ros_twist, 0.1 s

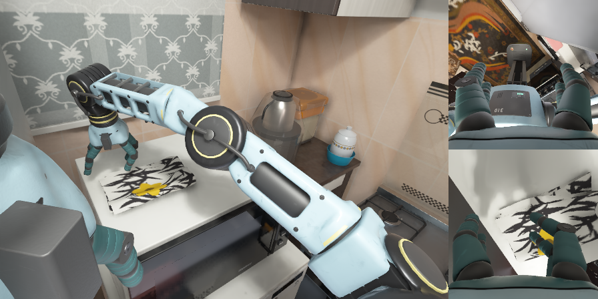R 576 -535 59, -1 -20 -98, -92 -37 9, 77, tips 19 -75 127, 19 18 131, -19 18 131, -19 -75 127. L 343 -64 282, 0 0 -100, 0 -100 0, 112, tips 19 66 131, 19 -66 131, -19 -66 131, -19 66 131. Camera 254 -27 458, 10 -85 -53, -98 -16 7

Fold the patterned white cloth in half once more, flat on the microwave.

right_twist: {linear: {x: 0.009, y: -0.004, z: 0.003}, angular: {x: -0.04, y: 0.02, z: 0.05}}
right_gripper: {position: 0.077}
right_thumb: {thumb_x: 0.000, thumb_y: 0.000, thumb_z: 0.000}
right_index: {index_x: 0.000, index_y: 0.000, index_z: 0.000}
right_middle: {middle_x: 0.000, middle_y: 0.000, middle_z: 0.000}
right_ring: {ring_x: 0.000, ring_y: 0.000, ring_z: 0.000}
left_twist: {linear: {x: 0.004, y: -0.001, z: -0.001}, angular: {x: 0.00, y: 0.00, z: 0.00}}
left_gripper: {position: 0.112}
left_thumb: {thumb_x: 0.000, thumb_y: 0.000, thumb_z: 0.000}
left_index: {index_x: 0.000, index_y: 0.000, index_z: 0.000}
left_middle: {middle_x: 0.000, middle_y: 0.000, middle_z: 0.000}
left_ring: {ring_x: 0.000, ring_y: 0.000, ring_z: 0.000}
